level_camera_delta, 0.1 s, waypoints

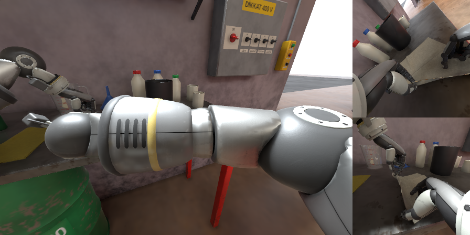R -256 211 304, -60 75 26, 19 -17 97, 28, tips 12 12 105, 12 68 106, 6 36 62, -8 33 55, -18 33 50. L -319 176 390, -3 100 -4, -65 -5 -76, 0, tips 12 -34 104, 14 -46 104, 6 -37 52, -9 -36 47, -18 -35 43. Head 24 24. Camera 1132, 0 41 91, 100 0 0

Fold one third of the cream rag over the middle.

R500499500500501499492t500505500i500493500m500501500r500500500l499500499 L500501500500500500500t502489496i502511495m500500500r500500500l501501501 E495500
